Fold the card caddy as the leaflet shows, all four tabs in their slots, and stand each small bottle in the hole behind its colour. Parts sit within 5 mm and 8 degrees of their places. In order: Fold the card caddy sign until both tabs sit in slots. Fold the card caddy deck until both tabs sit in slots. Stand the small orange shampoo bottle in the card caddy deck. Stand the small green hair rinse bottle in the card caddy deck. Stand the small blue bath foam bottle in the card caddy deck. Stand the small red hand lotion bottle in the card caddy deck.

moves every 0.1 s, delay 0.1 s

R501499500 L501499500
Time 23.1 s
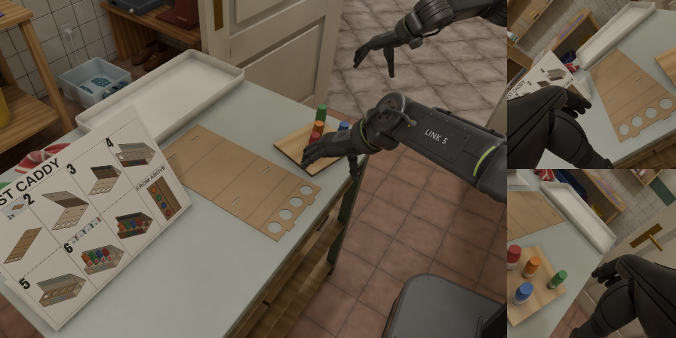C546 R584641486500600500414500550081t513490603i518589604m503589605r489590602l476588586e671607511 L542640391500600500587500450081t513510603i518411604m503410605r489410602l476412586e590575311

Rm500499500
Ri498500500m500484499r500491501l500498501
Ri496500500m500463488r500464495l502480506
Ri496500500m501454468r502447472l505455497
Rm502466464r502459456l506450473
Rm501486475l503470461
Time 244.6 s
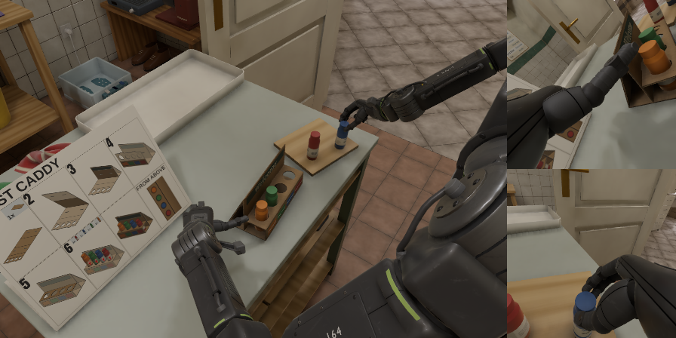C546 R570679474444583496494500600023t513520605i520556606m506556605r491534555l482533550e651593443 L477684383497597524511524404038t598461541i522413605m504407605r489406601l472423591e508623286

Rt502522493i499489496m499492496l501500498
Rr500500497l501500498
Ri498489497m500491497l501500498
Rt502521494r500500498
Rt502521493r500500498l500500498
hold
Rt502521493i498488496m500490496r500500498l500500498
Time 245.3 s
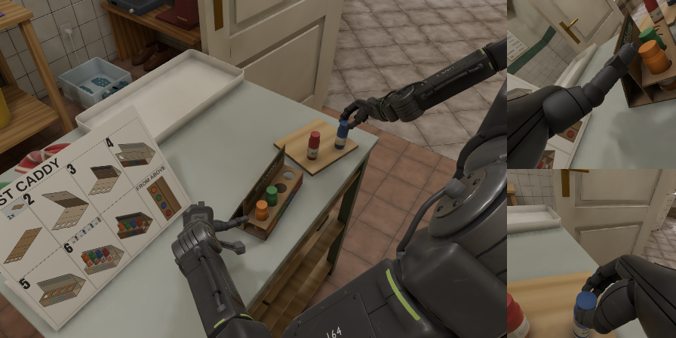C546 R570679474444583496494500600020t513523604i520555606m505556605r491533551l482533546e651593443 L477684383497597524511524404038t598461541i522413605m504407605r489406601l472423591e508623286

R501498499t502522493i498487496m500489496r500501498
R501492498t502522492r500501498l500501498
R501484498
R500477497
R499474495t503523492m499489495r500501499l500501499
R497475489500499500500
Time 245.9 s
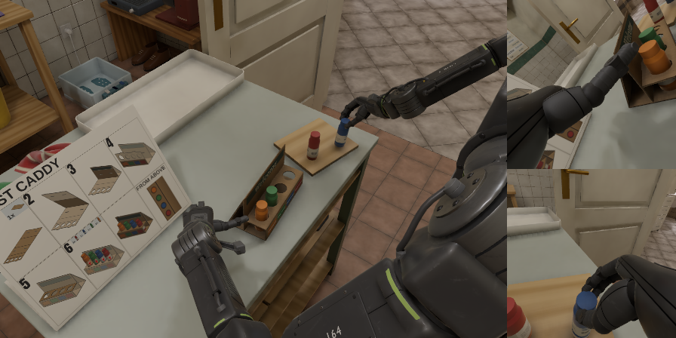C546 R570675474444583497494500600020t513523604i520555606m506556605r492534548l482534543e653591444 L477684383497597524511524404038t598461541i522413605m504407605r489406601l472423591e508623286

R494477482
R490481475500498500500
R487485471500497500500r500501499
R483490468500497500500
R480493466500497500500
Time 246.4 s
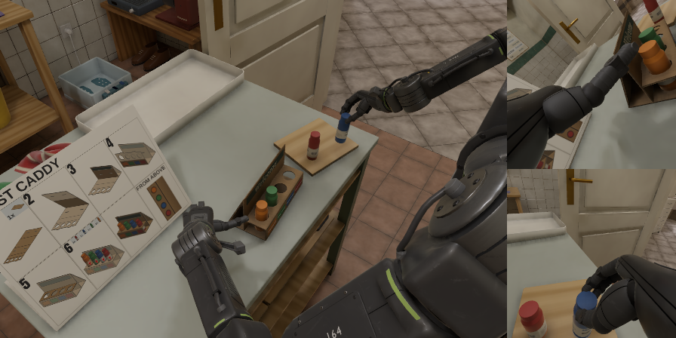C546 R568667467444583496493500600020t513523604i520554606m505555605r492535547l482535543e654587445 L477684383497597524511524404038t598461541i522413605m504407605r489406601l472423591e508623286

R478495465500497500500
R476496465500497500500
R474497466500497500500e484521499
R472498468500497501500
R470499470500497501500
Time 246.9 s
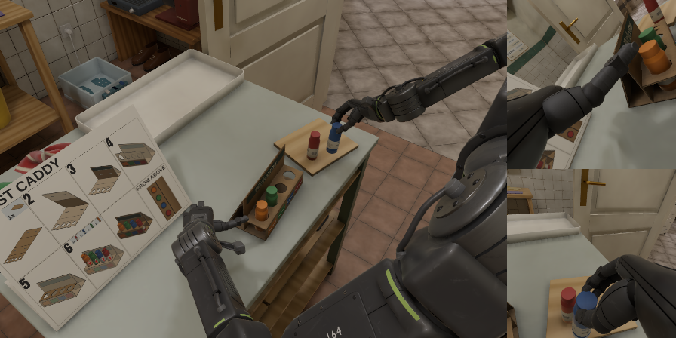C546 R559665454445583494489500599020t513523604i520554606m505555605r492536547l482535542e650593444 L477684383497597524511524404038t598461541i522413605m504407605r489406601l472423591e508623286

R468499471500497501500
R468500471500497500500
R468499472500497500500
R468500473500497500500
R468500474500497500500e471522493
